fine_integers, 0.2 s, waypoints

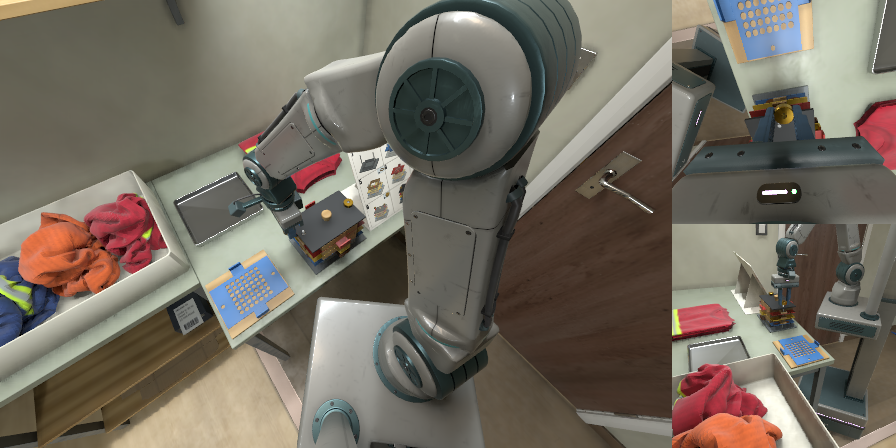R 312 310 160, 0 0 -100, 78 62 0, 25. Base. Head 6 57. Camera -7 157 703, 54 5 -84, 10 -100 0
31246,31015,15950,13611,28257,8,2507,0,0,0,991,10003

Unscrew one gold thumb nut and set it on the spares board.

30843,31808,15678,17945,25721,-17,9,5,3,-3,982,10003
